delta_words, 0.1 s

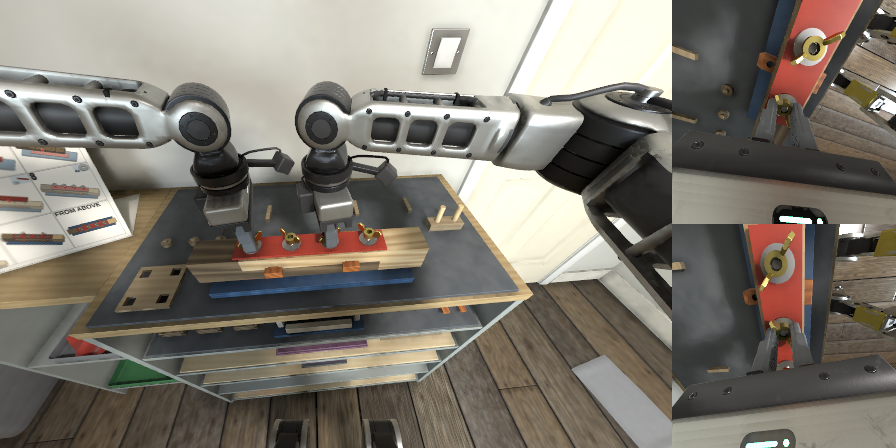R -12 305 274, 0 100 1, 24 1 -97, 18. L -154 304 263, 0 100 0, 23 0 -97, 18. Base. Head 0 45. Camera 420, 0 71 71, 100 0 0

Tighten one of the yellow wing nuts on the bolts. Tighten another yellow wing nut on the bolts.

R right 1 near 1 tipnear 1 cw 30 close 17 L near 1 cw 30 close 18 B500500500
